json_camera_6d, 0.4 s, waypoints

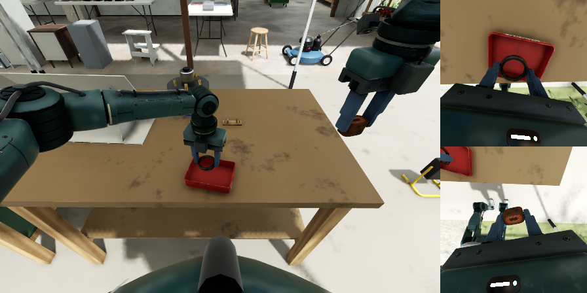R 242 -45 349, 0 72 70, 97 -18 18, 41. L -42 43 609, 0 72 69, 97 18 -19, 56. Base. Head 0 44. Camera 1337, 0 -72 -70
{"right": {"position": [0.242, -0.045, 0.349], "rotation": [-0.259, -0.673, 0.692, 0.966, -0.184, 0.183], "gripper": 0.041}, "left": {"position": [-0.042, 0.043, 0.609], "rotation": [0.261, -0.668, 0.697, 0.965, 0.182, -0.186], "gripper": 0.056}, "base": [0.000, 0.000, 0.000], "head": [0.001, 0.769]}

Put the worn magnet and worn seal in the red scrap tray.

{"right": {"position": [0.242, -0.046, 0.348], "rotation": [-0.259, -0.673, 0.692, 0.966, -0.183, 0.183], "gripper": 0.030}, "left": {"position": [-0.040, 0.044, 0.612], "rotation": [0.260, -0.670, 0.695, 0.966, 0.182, -0.186], "gripper": 0.048}, "base": [0.000, 0.000, 0.000], "head": [0.001, 0.769]}
